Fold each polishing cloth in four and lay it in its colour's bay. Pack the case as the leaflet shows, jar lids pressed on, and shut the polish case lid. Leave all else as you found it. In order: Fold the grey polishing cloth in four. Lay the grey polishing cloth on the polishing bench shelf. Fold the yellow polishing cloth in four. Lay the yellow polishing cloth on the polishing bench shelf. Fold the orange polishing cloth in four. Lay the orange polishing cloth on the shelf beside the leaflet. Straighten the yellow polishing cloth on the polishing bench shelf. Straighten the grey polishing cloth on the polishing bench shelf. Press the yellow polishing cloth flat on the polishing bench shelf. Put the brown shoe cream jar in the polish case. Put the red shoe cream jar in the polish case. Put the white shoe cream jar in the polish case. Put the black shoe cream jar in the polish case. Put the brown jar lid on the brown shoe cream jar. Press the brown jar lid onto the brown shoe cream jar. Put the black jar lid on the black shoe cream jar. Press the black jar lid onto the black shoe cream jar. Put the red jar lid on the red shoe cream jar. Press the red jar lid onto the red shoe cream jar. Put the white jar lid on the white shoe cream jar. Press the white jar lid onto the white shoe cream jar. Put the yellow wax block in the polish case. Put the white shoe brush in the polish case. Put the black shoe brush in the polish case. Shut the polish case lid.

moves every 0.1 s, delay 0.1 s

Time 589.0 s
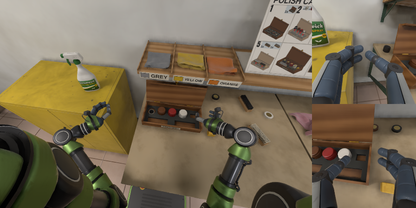C554 R567646341499558582600500501058t500462645i512537647m488537647e551657229 L429640354529508595596500470004t500511645i512490646m488490647e453656245

hold
hold
L505501504498501501500t500508500i500492500m500492500
L510504511496502502500t500517500i500484500m500484500
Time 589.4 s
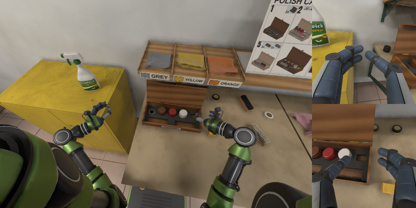C554 R567646341499558582600500501058t500462645i512537647m488537647e551657229 L430640354529508595596500470004t500511645i512490646m488490647e454656245

L515508519494503502500t500524500i500476500m500476500
L520511525492504503500t500527500i500472500m500473500
L523512528491505504500t500522500i500477500m500477500
L524511529491505504500
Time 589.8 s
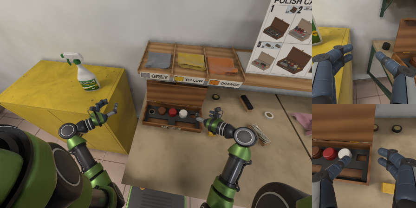C554 R567646341499558582600500501058t500462645i512537647m488537647e551657229 L435643360532516593594501467055t500537646i512465647m488465647e451657247

L524511529490505504500
L524510529490505504500
L524510529490505504500
L524510528491506504500
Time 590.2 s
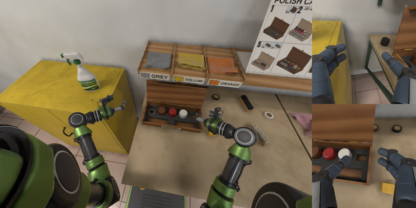C554 R567646341499558582600500501058t500462645i512537647m488537647e551657229 L442647369536526590593501462074t500547646i512455647m488455647e446657253

L523510529491506504500
L523510530491506504500
L522510531491507504500
L521510531491508504500
